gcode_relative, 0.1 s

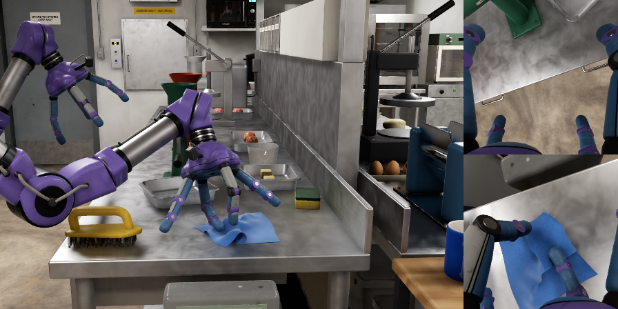R 626 -417 922, -10 -48 -87, 19 85 -49, 46, tips 0 -33 179, 143 0 160, 0 33 179, -145 0 158. L 629 153 1092, 46 -23 -85, -37 -93 5, 195, tips 0 110 179, 110 0 179, 0 -110 179, -110 0 179. Camera -88 -1166 1308, 68 70 -22, 71 -70 0

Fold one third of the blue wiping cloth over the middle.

T1 G91 G1 X1.9 Y9.6 Z2.7 A-0.6 B-0.3 C0.0 S46.1
T2 G91 G1 X0.0 Y-0.1 Z0.0
